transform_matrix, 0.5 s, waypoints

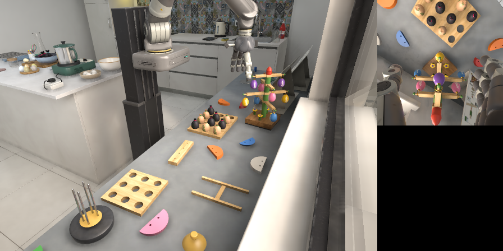R 478 133 1102, 3 -2 -100, -58 81 -3, 151, tips 0 -91 176, 30 87 179, 0 84 179, -30 87 179. Base. Camera 840 -1044 1451, -45 76 -48, 87 49 -3
matrix: -0.812 -0.583 0.028 0.478 -0.583 0.812 -0.015 0.133 -0.014 -0.029 -0.999 1.102; gripper: 0.151; thumb: 0.000 -0.091 0.176; index: 0.030 0.087 0.179; middle: 0.000 0.084 0.179; ring: -0.030 0.087 0.179
base: 0.000 0.000 0.000

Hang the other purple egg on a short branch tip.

matrix: -0.813 -0.582 0.021 0.451 -0.582 0.813 -0.016 0.085 -0.007 -0.025 -1.000 1.145; gripper: 0.152; thumb: 0.000 -0.093 0.176; index: 0.030 0.090 0.178; middle: 0.000 0.091 0.178; ring: -0.030 0.090 0.178
